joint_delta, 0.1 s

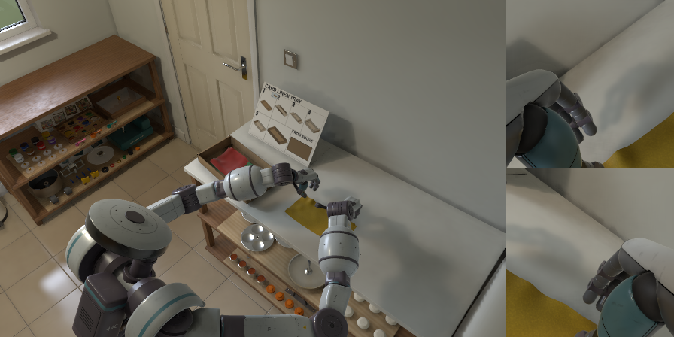R joints 103 42 -63 83 50 -61 34, 964 -236 844, 12 2 -99, 99 12 12, 38, tips 21 29 153, 30 87 154, 5 87 154. L joints 98 16 -53 79 26 -75 43, 971 -10 848, 16 -1 -99, -99 6 -16, 36, tips 21 -30 153, 30 -86 154, 6 -87 154. Torso joints 308. Base. Camera -57 -802 2293, 47 53 -71, 71 -70 -6

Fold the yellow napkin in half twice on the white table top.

R509501503495540497451505t500496500i500504500m500504500 L505506497515502494507503t501502500i500498500m500498500 B500500500
